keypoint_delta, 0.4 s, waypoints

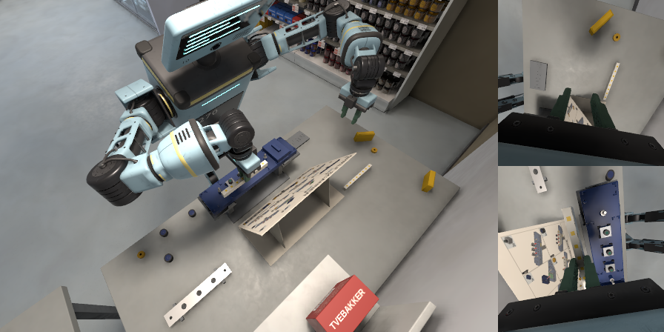R -54 605 372, 1 100 -2, -64 3 77, 13. L 339 640 638, 1 100 0, 63 -1 -78, 38. Base. Camera 887, -6 83 56, 100 7 0

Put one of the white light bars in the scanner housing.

R509578546488501517505499497 L500500500 B500500500
